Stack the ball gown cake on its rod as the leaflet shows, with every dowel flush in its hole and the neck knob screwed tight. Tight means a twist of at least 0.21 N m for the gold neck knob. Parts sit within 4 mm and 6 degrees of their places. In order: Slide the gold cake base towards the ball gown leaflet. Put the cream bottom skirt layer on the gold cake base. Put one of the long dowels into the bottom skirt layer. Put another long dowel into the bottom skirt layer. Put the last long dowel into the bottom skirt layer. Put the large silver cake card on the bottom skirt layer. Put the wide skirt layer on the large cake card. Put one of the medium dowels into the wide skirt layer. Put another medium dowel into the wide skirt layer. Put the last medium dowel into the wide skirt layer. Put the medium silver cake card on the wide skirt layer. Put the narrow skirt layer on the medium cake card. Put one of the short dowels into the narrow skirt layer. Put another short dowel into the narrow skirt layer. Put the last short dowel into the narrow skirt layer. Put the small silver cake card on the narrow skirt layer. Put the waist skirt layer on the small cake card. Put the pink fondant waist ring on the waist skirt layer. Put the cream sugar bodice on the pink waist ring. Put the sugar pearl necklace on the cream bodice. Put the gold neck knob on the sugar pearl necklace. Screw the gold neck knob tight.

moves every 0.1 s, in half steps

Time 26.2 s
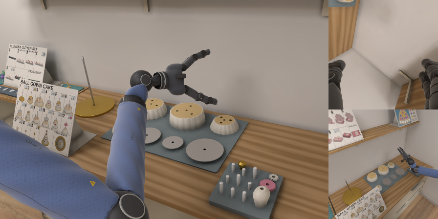C529 R531611502588520544490419558152t500408677i515590678m485590678e464618352

R478490541497490494500e504500513
R475490549497488494500e504500516
R472486555496486493500e505498517
R469486557494484491500e507496518
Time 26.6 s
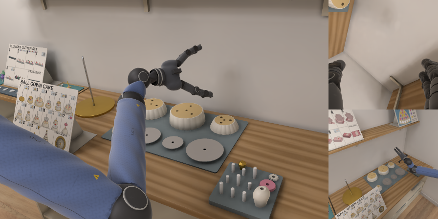C529 R527609513584517551480422559152t500408677i515590678m485590678e465618357

R465486562496484490500e508494520
R461484566496482490500e511492523
R456484570496480490500e511492523
R452484574494478491500e511490526
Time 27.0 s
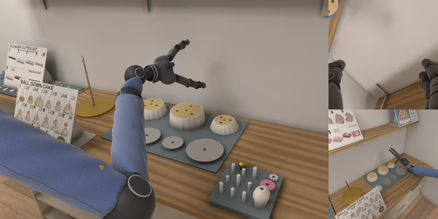C529 R520607526579514559469425559152t500408677i515590678m485590678e467617363

R448484578495476489500e512486530
R443484583493476487500e514486531
R438484582493474487500e515484533
R434482584493472487500e516482534
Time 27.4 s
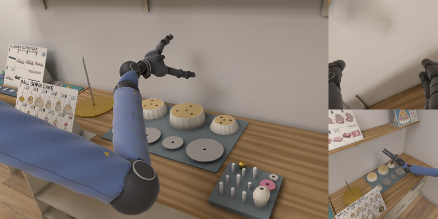C529 R506604547568510573451432555152t500408677i515590678m485590678e469615372

R429484582493472487500e516478537
R425486584493472487500e516476540
R421488582492470486500e516474540
R415490582490468484500e518472538
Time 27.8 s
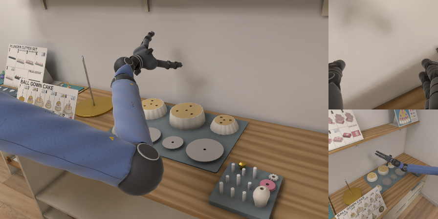C529 R490602565553508584434442547152t500408677i515590678m485590678e472611382

R414490578490468484500e518470541
R411492575489468486500e518466541
R407496571489468486500e518464544
R407498565489466486500e518462544
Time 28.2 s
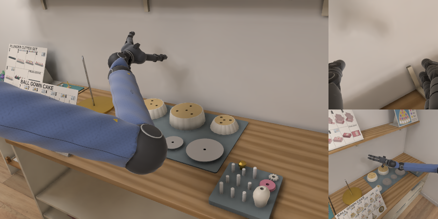C529 R471602581535510593419453535152t500408677i515590678m485590678e475605393

R406502561488466484500e518460544
R407504554488466484500e518456544
R409508549488466484500e515456544
R412510544486468486500e515454544
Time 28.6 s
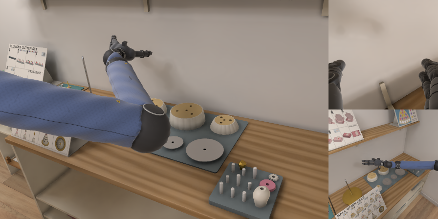C529 R451604593514515598408466518152t500408677i515590678m485590678e478597403

R413512537485468484500e513452545
R417516530485468484500e513450543
R423520524483470486500e512448544
R429522519482470484500e511446543
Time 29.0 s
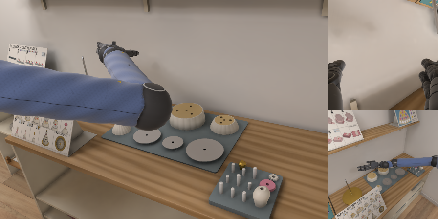C529 R434609599495525597403478501152t500408677i515590678m485590678e480587413

R435522513482472484500e509446541
R440524508480474486500e508448540
R448526501480474486500e508446537
R455524496480474486500e506444535
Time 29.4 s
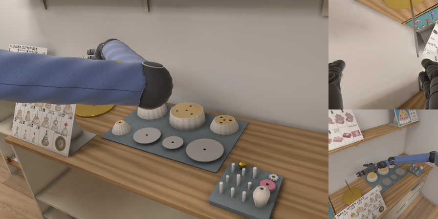C529 R422615600481538590402488484152t500408677i515590678m485590678e482577421

R462524492480476486500e505444534
R469524491482480487500e504446533
R475524488482482487500e504446530
R482522484479482487500e502448528
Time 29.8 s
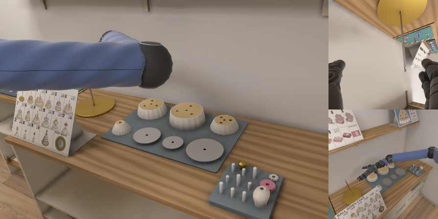C529 R416622598472551581404494471152t500408677i515590678m485590678e483565428

R488520481479482487500e501450527
R492520480480484488500e500452525
R496518479483486488500e498456524
R499514479483488488500e498456521
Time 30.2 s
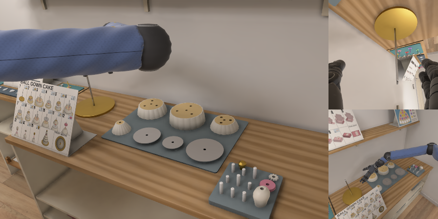C529 R416627593469564571408498461152t500408677i515590678m485590678e483555432

R500512477482490490500e497456523
R503510477483492491500e497458520
R507510479486492491500e497462517
R510508479486492491500e497466514
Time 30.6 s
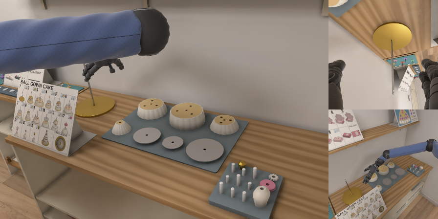C529 R417629589469572562410499456152t500408677i515590678m485590678e483546436

R509504480486494491500e496470515
R507502482487496493500e496476513
R507502485489496494500e496476513
R509502486492496494500e497478508
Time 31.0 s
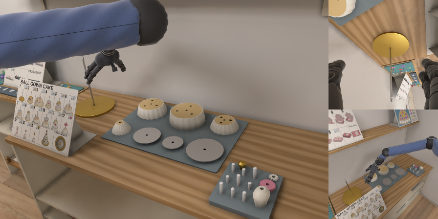C529 R420631584470579554412500452152t500408677i515590678m485590678e482540438

R507500487493496496500e497482511
R504498490493498496500
R502498490494498497500
R502500493
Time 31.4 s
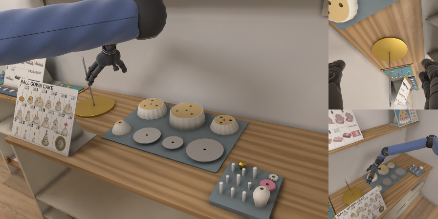C529 R422632582471581551413500451152t500408677i515590678m485590678e482537439

R501498496499500499500
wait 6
R496498499
hold
R497498500
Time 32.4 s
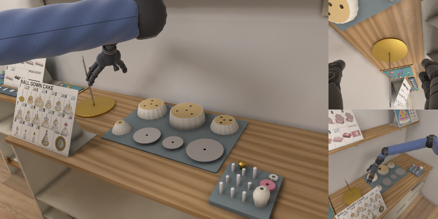C529 R422632582472582550413500451152t500408677i515590678m485590678e482536439

R497498500
R496496501t500504500i500496500m500496500
R490484507t500512500i500488500m500488500
R480476517500498500500t500512500i500489500m500489500
R464496535500496500500t500510499i500490499m500490499
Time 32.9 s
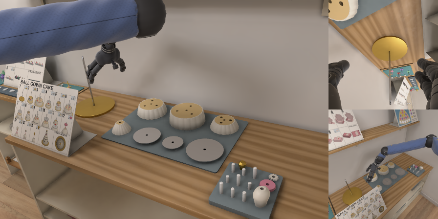C529 R420629584471582550413500450138t500419677i515579679m485579679e481536441

R450526552500494500500t500507499i500489499m500489499e468518565
R440552561500494500500t500506500i500489500m500489500e459532576
R438562565503494500500t500506500i500488500m500488500e456544573
R440568564503496500500t500507500i500487500m500487500e454552567
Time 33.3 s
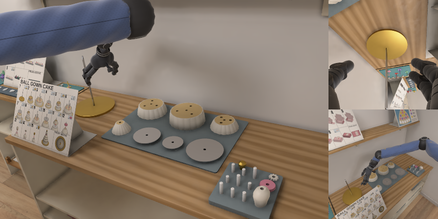C529 R409640596469582549416499446116t500428677i515566678m485566678e473541455

R441566563503496500500t500508500i500488500m500488500e448552570
R441570560503496500500t500508500i500489500m500489500e445552567
R441572560503496500500t500508500i500495500m500495500e441554566
R445574561503496500500t500509500i500496500m500496500e435556565
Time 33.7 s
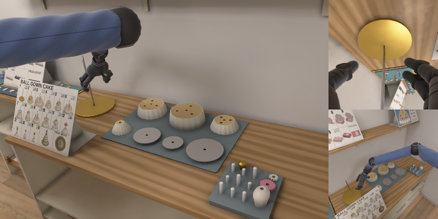C529 R398653608466581548417499444095t500436677i515553678m485553678e461551470

R448576561503496500500t500510500e431558564
R454578559t500501500i500496500m500496500e428558561
R461576555504498499500t500510499i500488499m500488499
R474562542t500502500i500498500m500498500
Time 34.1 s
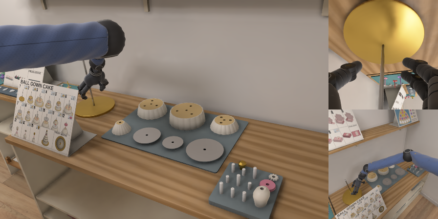C529 R387672623464580548420499441079t500445677i515547678m485547678e446562483

R485544528501500499500t500514499i500493500m500493500
R494520511t500499500i500506500m500506500
R497504503
R499498499i500506500m500506500
